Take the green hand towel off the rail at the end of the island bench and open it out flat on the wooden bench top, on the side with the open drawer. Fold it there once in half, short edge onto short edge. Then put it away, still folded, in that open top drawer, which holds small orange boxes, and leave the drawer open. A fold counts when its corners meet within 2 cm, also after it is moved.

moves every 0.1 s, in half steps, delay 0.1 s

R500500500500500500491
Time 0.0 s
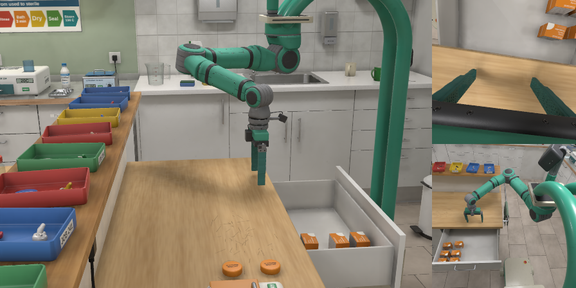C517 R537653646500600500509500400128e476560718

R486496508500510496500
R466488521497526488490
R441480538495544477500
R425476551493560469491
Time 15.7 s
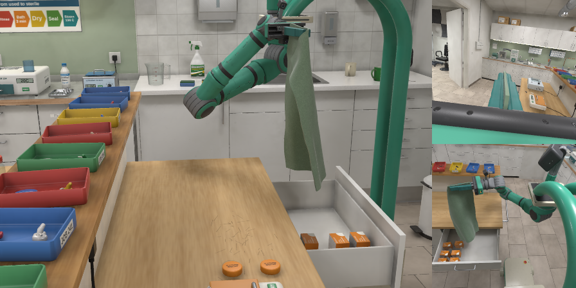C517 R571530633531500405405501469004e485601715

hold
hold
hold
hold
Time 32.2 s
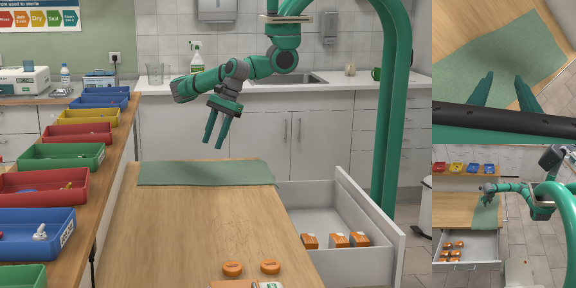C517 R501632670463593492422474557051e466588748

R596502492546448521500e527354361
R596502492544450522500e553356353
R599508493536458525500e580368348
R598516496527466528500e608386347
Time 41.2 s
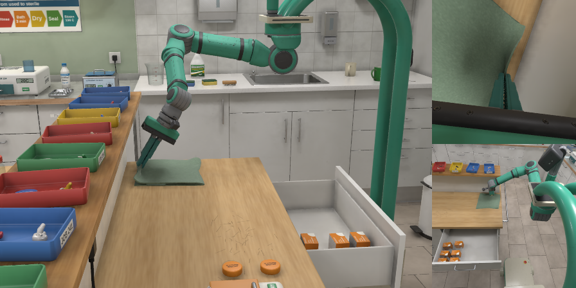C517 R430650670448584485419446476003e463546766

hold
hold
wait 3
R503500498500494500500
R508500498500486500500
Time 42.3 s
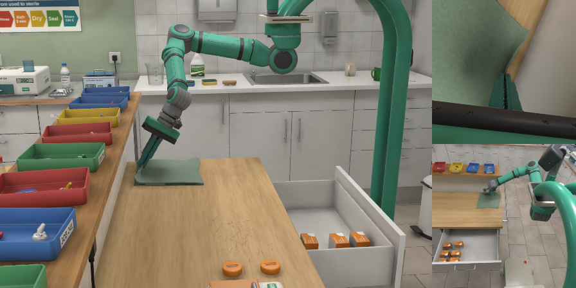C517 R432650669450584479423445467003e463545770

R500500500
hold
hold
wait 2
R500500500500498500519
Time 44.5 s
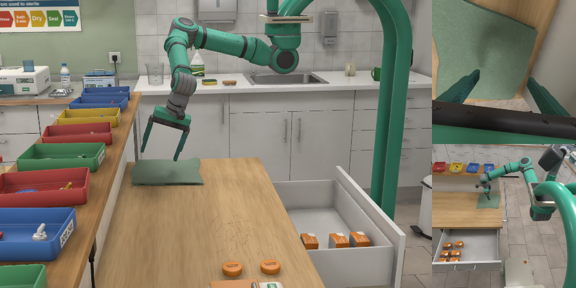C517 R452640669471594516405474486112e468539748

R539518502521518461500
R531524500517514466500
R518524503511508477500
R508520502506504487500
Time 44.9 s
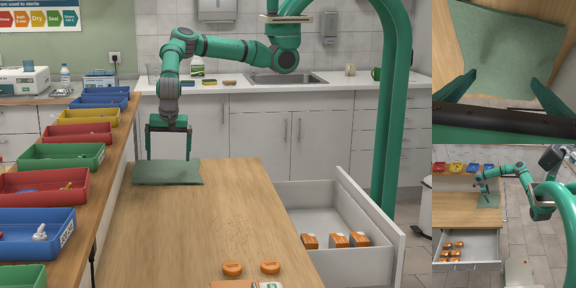C517 R458645669497595530400498494128e468549740

R503510501
hold
hold
hold
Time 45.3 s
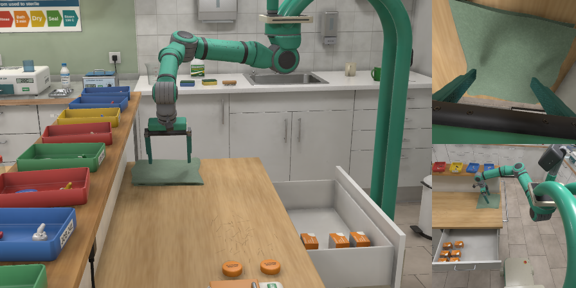C517 R459646669499595531400500495128e468550740

R498508501
R497516502
R495524503
R496528500500502500500
R496526500
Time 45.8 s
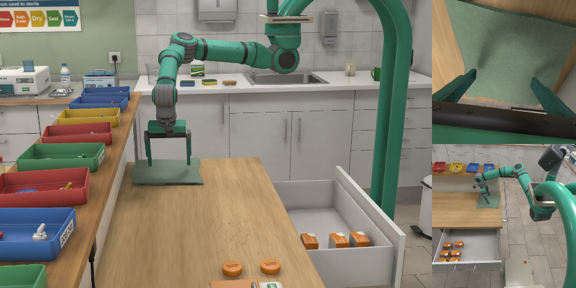C517 R458650670499595531400500495128e468553739

R498520501
R499512503
hold
hold
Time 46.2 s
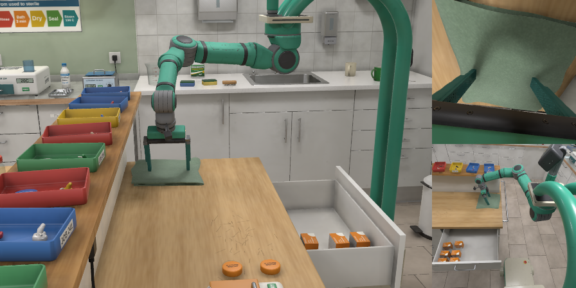C517 R458654670499595531400500496128e467555739

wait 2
R500502500
R500504500
hold
R500504500501500502490
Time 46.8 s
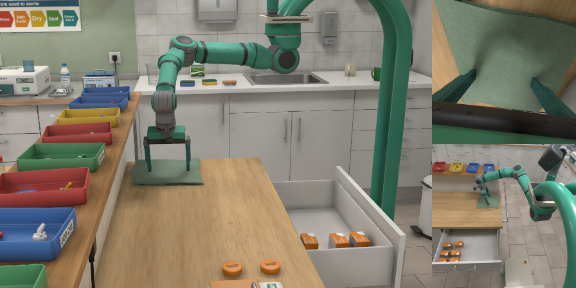C517 R457654670499595531400500496128e467555739

R500504500500500500490
R500502500500500500490
R500504500500500500490
R500504500500500500490
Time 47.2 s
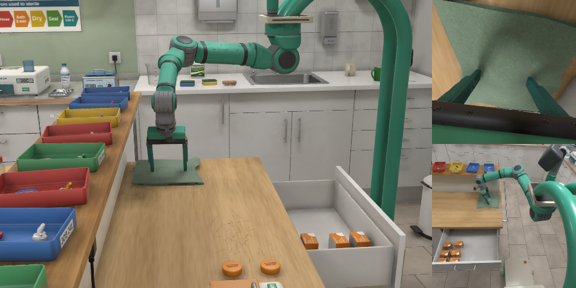C517 R457654670498595531400500496108e468555739

R500504500500500500490
R500504500500500500490
R500506500500500500490
R500506500500500500490
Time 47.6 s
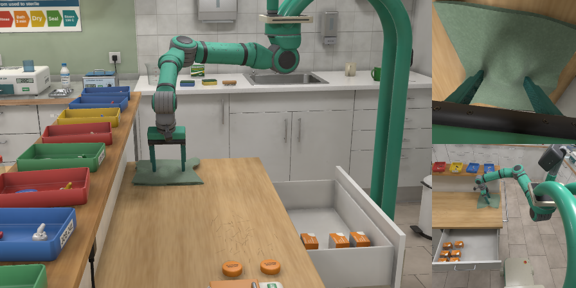C517 R457654670498595531400500496088e468555739

hold
R500504500500500500490
R500504500500500500490
R500506500500500500490
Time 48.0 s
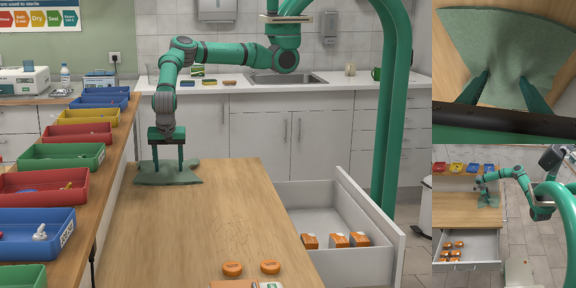C517 R457654670498595531400500496074e468555739

R500506500500500500490
R501506502500500500490
R501506502500500500490
R500504500500500500490
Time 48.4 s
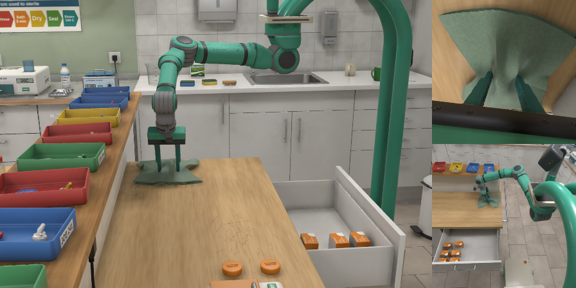C517 R457654670498595531400499496055e468555739

hold
R501506502
hold
R500506500499500498490
R500506500499500498490
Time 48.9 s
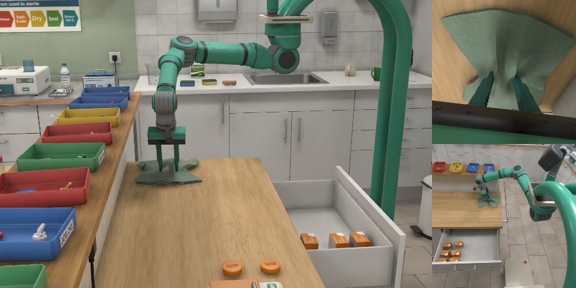C517 R457654670498595531400499496036e468555739

R500506500500500500490
R500506500500498500490
R501506502500498500490
R501506502500500500490
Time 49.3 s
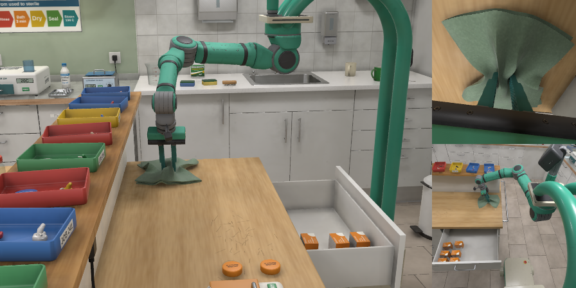C517 R457654670498595531400500496020e468555739

R501506502500500500490
R501506502500500500490
R501508502500500500493
R501506502500500500493
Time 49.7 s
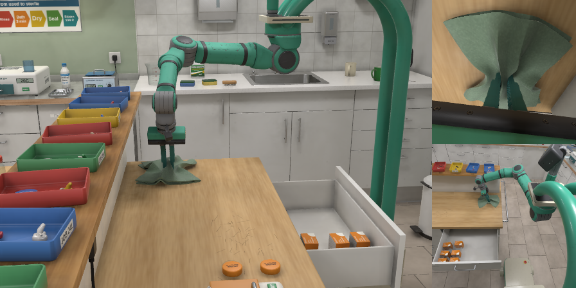C517 R457654670498595531400499496013e468555739

R501506502500500500494
R501508502500500500494
R501506502500500500494
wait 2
R504492500
R510482501501498502500
R518466503500496504500
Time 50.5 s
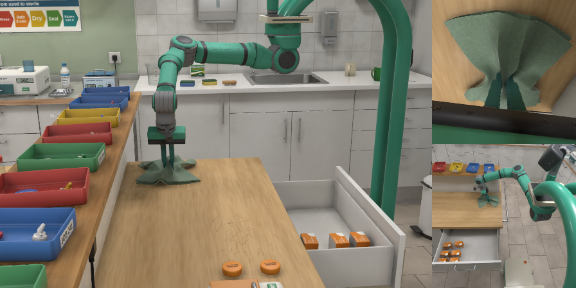C517 R458653670498595531400499496012e468553739

R526448500499494506500
R542434495499494506500
R560432491
R574430487
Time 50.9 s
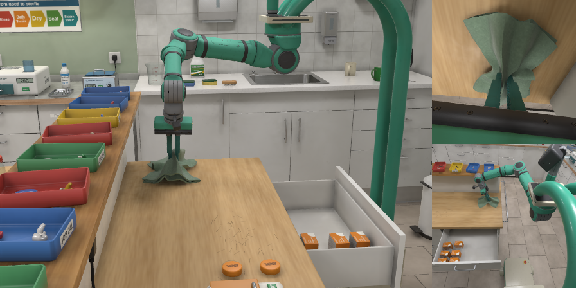C517 R465642670493595530400495492012e469544741

R582432485
R593442483
R602456482
R612474480
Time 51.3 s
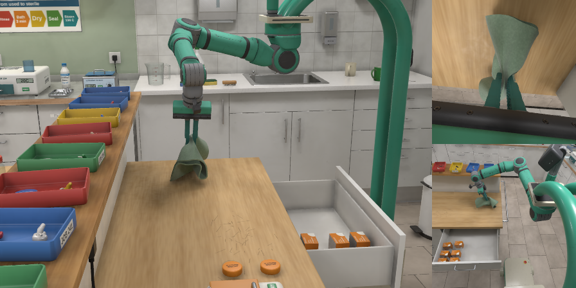C517 R484629667493595530400495492012e473535737

R623490478
R626496476
R627496478
R627498478
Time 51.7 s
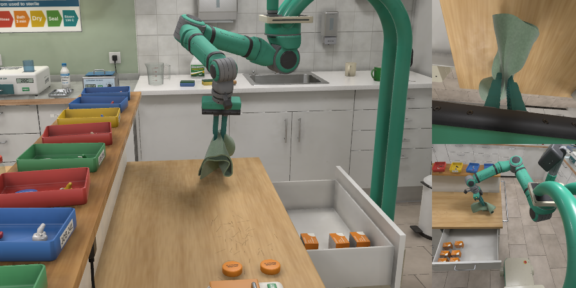C517 R510626662493595530400495492012e478534725

R627498478
R625498477
R624500480
R620510485500500500500
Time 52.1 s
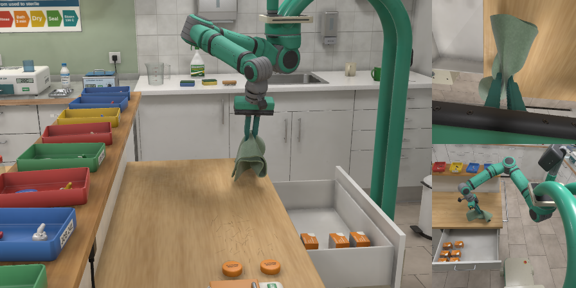C517 R537626658493595530400495492012e488534710

R614520491499500503500
R607532498
R599542505499498503500
R584552507500500504500
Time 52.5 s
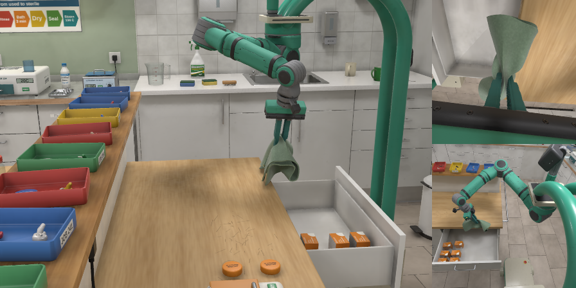C517 R560631657492595530400494493012e499537696

R569562505
R536582501499500503500
R507598500498498504500
R493604500499498506500
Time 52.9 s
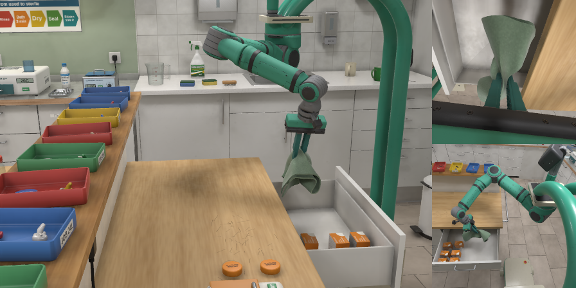C517 R572647658489595531401491493012e506547688

R490604499
R493600500
R494590499
R499568498
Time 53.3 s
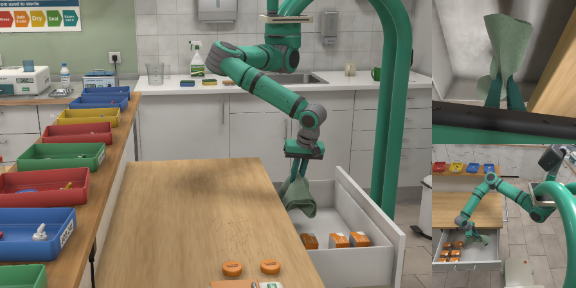C517 R571669658488594531401490492012e508560685

R500544500
R500520500
R498506501499500503500
hold
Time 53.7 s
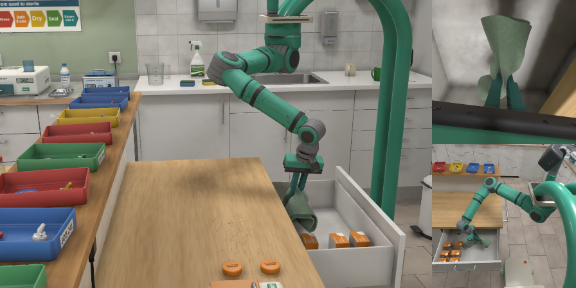C517 R571677658487594530401489492012e509564684

hold
hold
hold
hold
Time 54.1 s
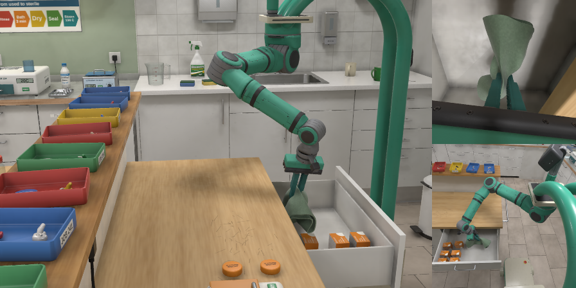C517 R571677658487594530401489492012e509564684

hold
hold
hold
hold
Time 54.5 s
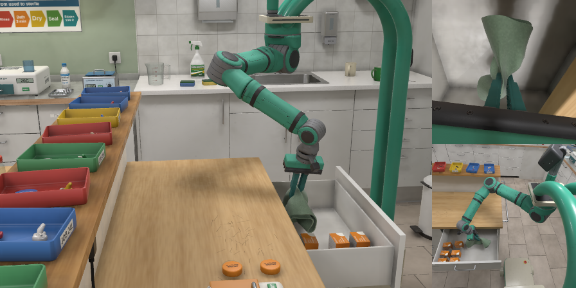C517 R571677658487594530401489492012e509564684

hold
hold
hold
hold
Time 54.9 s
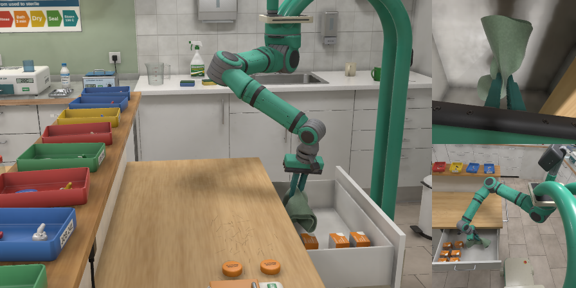C517 R571677658487594530401489492012e509564684

R500500500499500503500
hold
hold
hold
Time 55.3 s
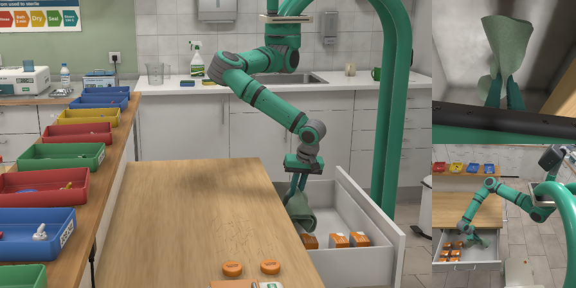C517 R571677658486594530401488493012e509564684

hold
hold
hold
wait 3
R499498503500488500500
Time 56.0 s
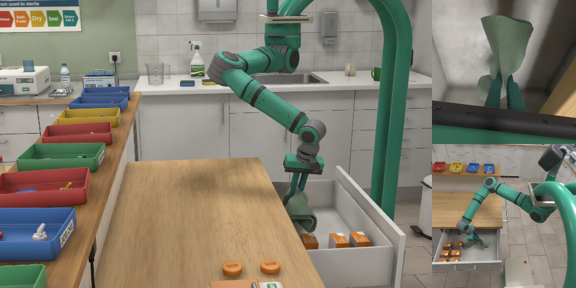C517 R571677658486594530401488493012e509564684

R500496504502476499500e509488495
R502494508502462499500
R506492510502450499500
R507492512502442496500
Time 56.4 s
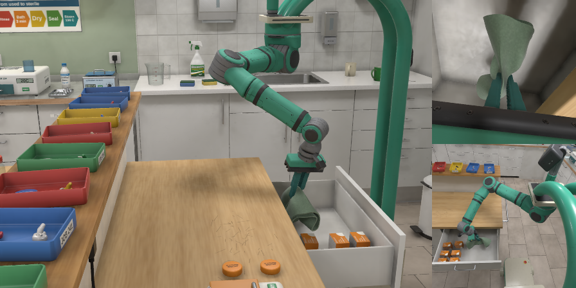C517 R571676660481594527406490468012e511562682

R506492513504440495500
R506494513504440495500
R508494514502440496500
R508496516502440496500
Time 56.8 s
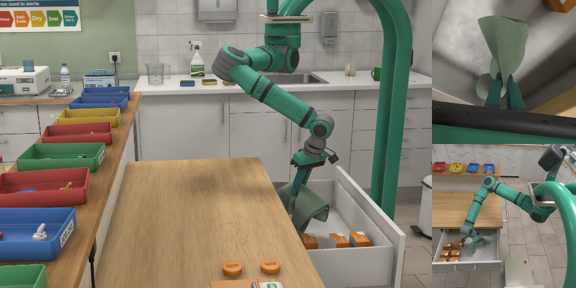C517 R573675662474595519428494431012e514559681

R508500521505440497500
R509502523505440497500
R511504521503442498500
R511504521503442498500
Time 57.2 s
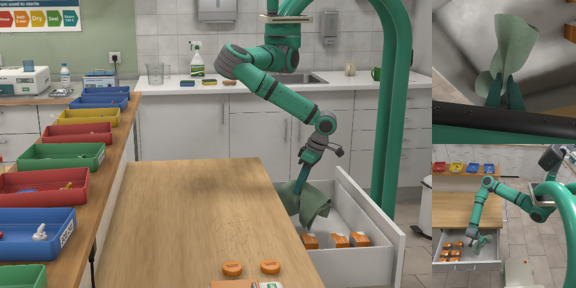C517 R575675667470595509463497407012e516557680

R512504523504442500500
R510508527504448500500e515490493
R507516531504456500500e512498493
R504532537505472497500e504516495
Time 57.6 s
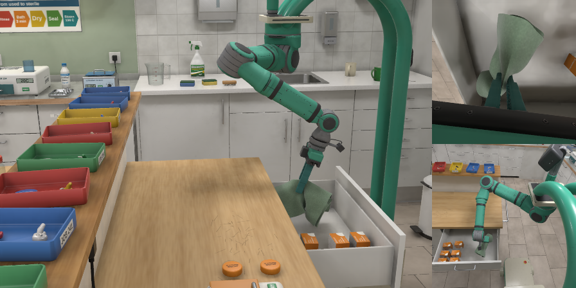C517 R576678672468595500500500400012e519556678

R502544546507484496500
R499550548508492498500
R500550549508496498500
R499550545509498499500
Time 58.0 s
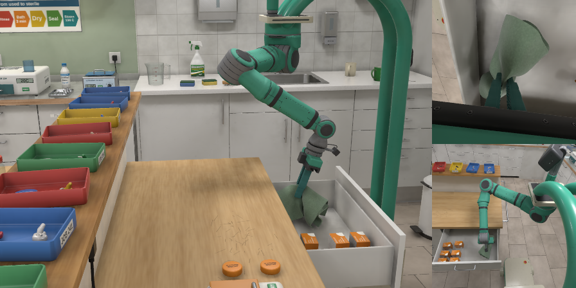C517 R577688682470595503507505400012e518564678

R498548539511498498500
R499546533511498498500
R497542530512498497500
R498540523512500497500
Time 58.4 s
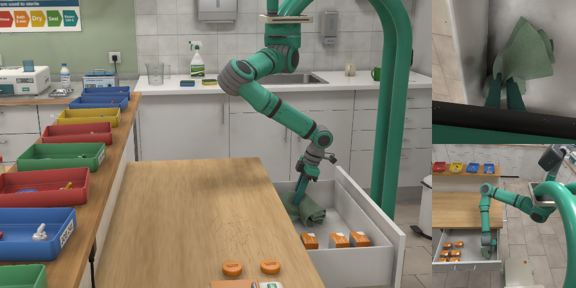C517 R576698690471595509508512401011e518573678

R498538515512502497500
R500530512511500498500
R500518507506500499519
R501506494506500499500
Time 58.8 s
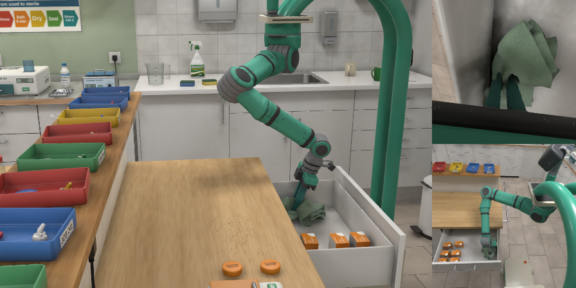C517 R576704692472595515508518402031e518578679

R500496481507502496521
R501488476506502491500
R501484476509502488520
R501480476510504487500
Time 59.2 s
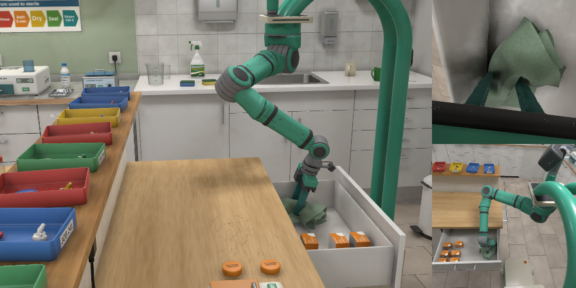C517 R576702688478595521508523403072e514577680

R502480477509504488500
R499488487506502491500
hold
R500500500
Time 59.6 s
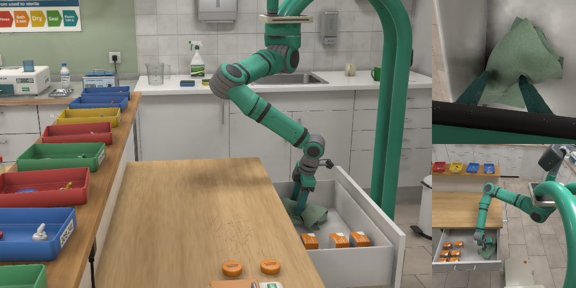C517 R576699685484595526508527404072e510575683

hold
hold
hold
R494500499504500500503
R491500496509502499508
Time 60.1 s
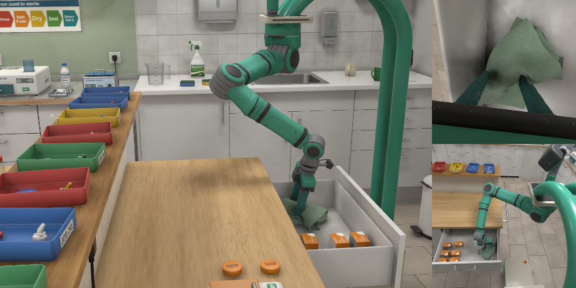C517 R576699685484595527508529404075e511576683

R485502495512502497500
R482502494514502496504
R486506499516502495500
R490508504513502494500
